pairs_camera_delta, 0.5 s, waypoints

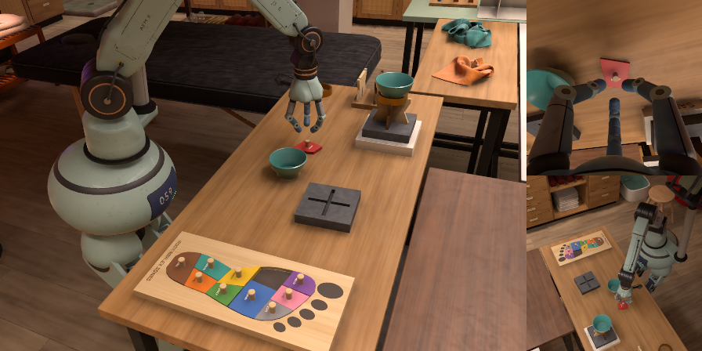R 121 -140 1288, 7 81 58, 92 -27 27, 28, tips 0 -22 147, 18 11 146, -19 11 147. Base. Camera 1570, -7 -81 -58

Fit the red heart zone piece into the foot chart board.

position x=+4 y=+41 z=+31 rotation rx=+0.3 ry=+0.1 rz=-0.2 grip=-1 thumb thumb_x=+0 thumb_y=+0 thumb_z=+0 index index_x=+0 index_y=+0 index_z=+0 middle middle_x=+0 middle_y=+0 middle_z=+0
